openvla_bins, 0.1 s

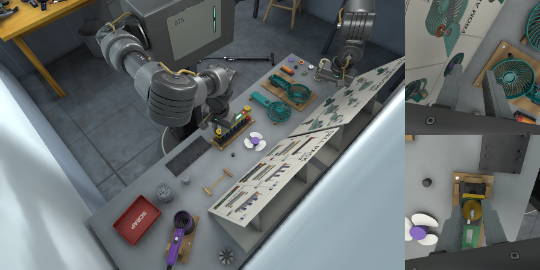R 66 -17 981, 6 52 85, -88 -38 29, 24. L 491 -170 988, 6 52 85, -86 -41 31, 28. Base. Camera 924, -6 -52 -85

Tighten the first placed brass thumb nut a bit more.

128 128 128 128 132 135 0 128 128 128 128 128 128 64 128 128 128
